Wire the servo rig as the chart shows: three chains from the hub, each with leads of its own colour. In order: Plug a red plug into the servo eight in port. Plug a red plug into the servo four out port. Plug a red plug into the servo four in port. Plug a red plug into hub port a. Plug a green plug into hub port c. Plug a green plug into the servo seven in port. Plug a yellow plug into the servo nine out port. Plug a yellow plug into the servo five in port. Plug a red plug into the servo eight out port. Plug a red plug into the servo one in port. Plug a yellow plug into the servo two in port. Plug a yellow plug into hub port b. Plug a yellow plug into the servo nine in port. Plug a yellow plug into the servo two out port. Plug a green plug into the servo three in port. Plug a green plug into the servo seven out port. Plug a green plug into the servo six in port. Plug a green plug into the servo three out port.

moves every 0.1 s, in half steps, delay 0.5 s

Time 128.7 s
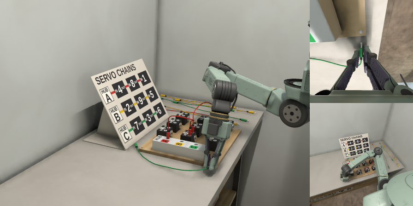C518 R549642534485595474587501451010e568591640

hold
hold
R503498505
R502498510
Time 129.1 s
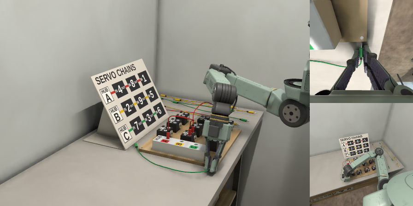C518 R550644535485595472589500454010e569593642

R502500510
R504502509
R503502505502500499500
R503500505504500498500
R503498505505500496500
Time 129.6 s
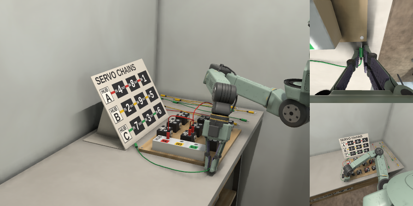C518 R550644536485595473588500453010e569593642

R503494505508500494500
R503492507511500495500
R504490509511500495500
R505488511513500494500
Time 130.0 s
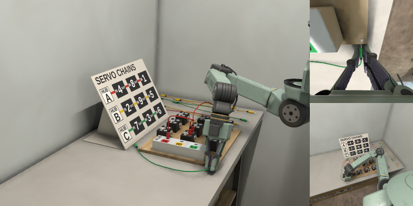C518 R550644537485595473589500454010e570593643

R505490511515500493500
R505492511515500493500
R505494511515500493500
R506494513515500493500
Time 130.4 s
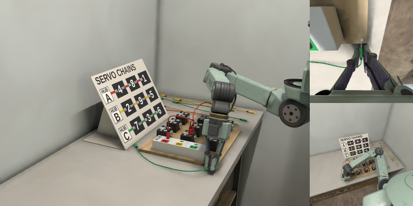C518 R550644537488596476589500454011e569592641

R506494513515500493500
R506494513515500493500
R507496510515500493500
R507500510512500492500
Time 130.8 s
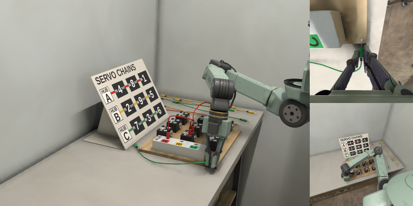C518 R551641538491598483589500454011e567588638

R507500510510500493500
R504500509507500497500
hold
R501502502
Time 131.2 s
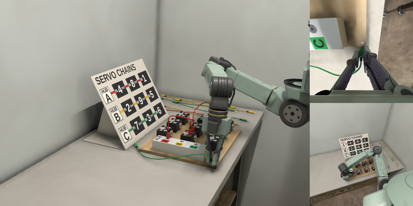C518 R552640541496600494589500454010e565583634

hold
hold
R500496500
R498490496502500499495
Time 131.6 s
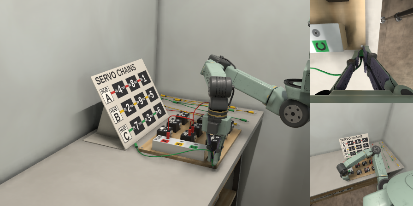C518 R553639542500600499589500454010e565582632

R497480484
R496476471
R497482464500502500500e481498467
R496492462500504500500e473518464
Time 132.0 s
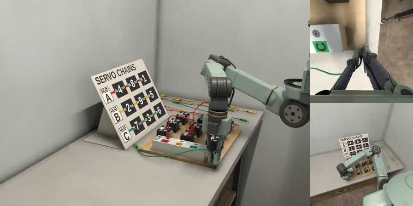C518 R553640542500600499589500454010e565582632

R494500459500506500500
R494502454500508500500
R495502452498508501500
R495502445498508501500
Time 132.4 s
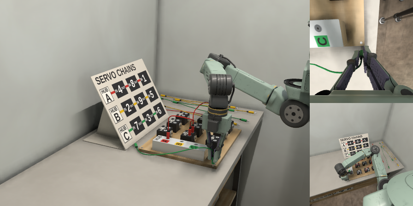C518 R552636539500600500589500454010e563580628

R492502440501510502500
R491502433501510502500
R490502430498510501500
R489504424498510501500
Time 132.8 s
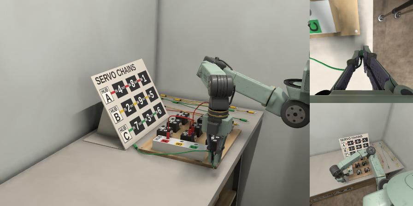C518 R551635530501600501586500450010e558581619

R492504420500510500500
R494504419500510500500
R496502418498510501500
R498500419498510501500
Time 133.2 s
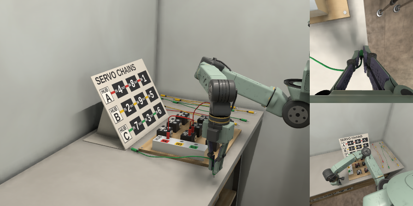C518 R550636517500600501583501444010e553580606

R499500421498510501500
R500500423498508501500
R504498428499506503500
R507498429499506503500
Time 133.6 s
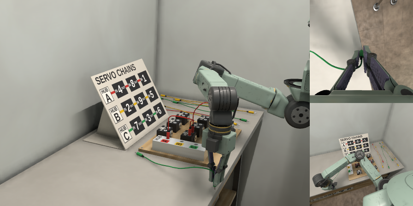C518 R547637499501600502578500437010e550580589

R505500429498508501500
R504502432498508501500
R505500438500506500500
R505500445500504500500
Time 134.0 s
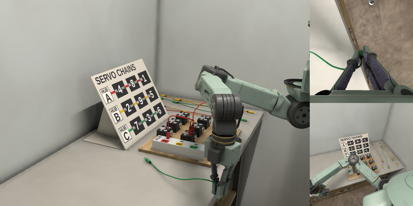C518 R547637480501600501573500432010e551581567

R507500448498504501500
R508502450498504501500
R507502453499504503500
R506502455499504503500
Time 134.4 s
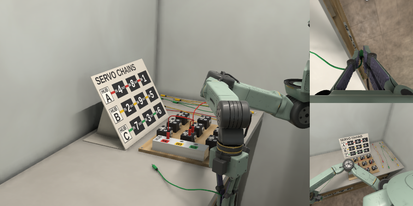C518 R548636466501600501569500428010e554582556

R508500459498504501500
R507500464500504500500
R504500476
hold
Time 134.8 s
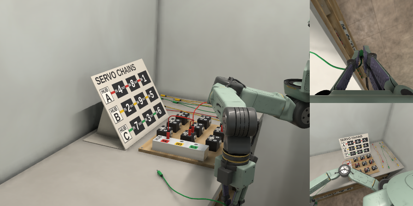C518 R550637455501600501567500426010e559584543

hold
hold
R499496518
R500492533
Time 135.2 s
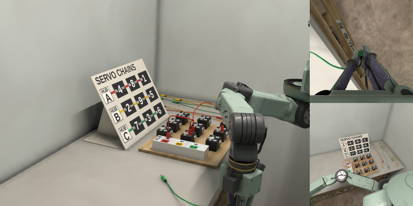C518 R551637446501600501565501424010e564586534

R500490539499498498500
R501492541499498498500
R501492541500498500500
R501490546500498500500
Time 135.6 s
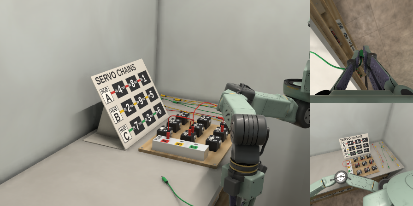C518 R551637444500600501564501424010e565586533

R500490548
R501490550501496497500
R500488553
R498486558500498500500e486480557
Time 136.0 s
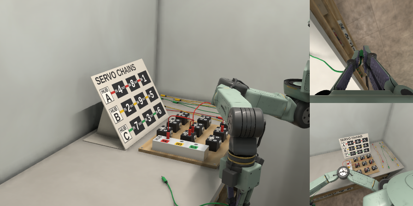C518 R552635454500600500565500424010e559583544

R497484561500498500500
R497486565502496499500
R496488568502496499500
R496488568500496500500
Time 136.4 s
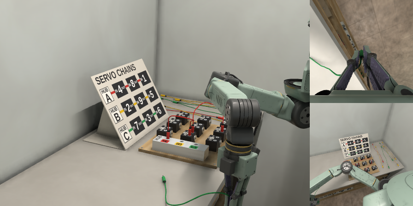C518 R552633463500600500567500425010e556581553

R497486570
R496486572502496499500
R496488577500496500500
R495490579498496501500
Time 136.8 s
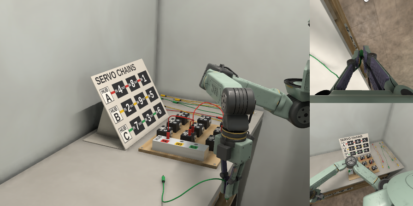C518 R551630476500600500568500427010e553577567

R496488581498496501500
R496486579499496503500
R495484579497496503500
R492486578497496503500
